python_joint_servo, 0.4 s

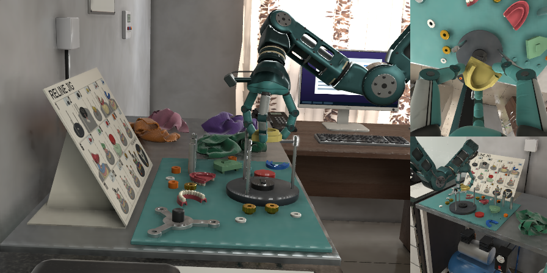R joints 29 27 96 43 -111 117, 494 -146 153, 0 0 -100, -57 -82 0, 61, tips 0 -37 151, 33 19 152, -36 21 152. Torso joints 813. Base. Camera 984 862 400, -32 -92 -23, -95 32 3
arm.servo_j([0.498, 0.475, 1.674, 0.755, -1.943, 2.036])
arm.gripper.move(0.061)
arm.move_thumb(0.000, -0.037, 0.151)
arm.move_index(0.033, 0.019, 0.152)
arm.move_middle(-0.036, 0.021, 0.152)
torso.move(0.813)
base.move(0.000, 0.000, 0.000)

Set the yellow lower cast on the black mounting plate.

arm.servo_j([0.508, 0.455, 1.415, 0.738, -1.892, 1.660])
arm.gripper.move(0.047)
arm.move_thumb(0.000, -0.027, 0.149)
arm.move_index(0.019, 0.011, 0.147)
arm.move_middle(-0.019, 0.011, 0.147)
